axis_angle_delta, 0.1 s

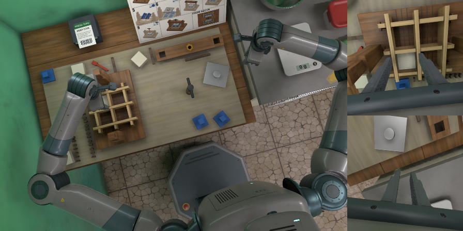R 594 -240 142, 0 -1 -100, 84 -54 0, 24. L 613 378 120, 0 0 -100, -100 1 0, 67. Base. Camera 358 155 1199, 9 -3 -100, -30 -95 0

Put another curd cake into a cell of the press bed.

right position: 0.0 0.0 0.0; rotation: 0.91 0.41 -0.05 0.1
left position: 0.5 -6.6 0.0; rotation: 0.00 0.01 1.00 7.0; gripper: 7.0
base: 0.0 0.0 0.0
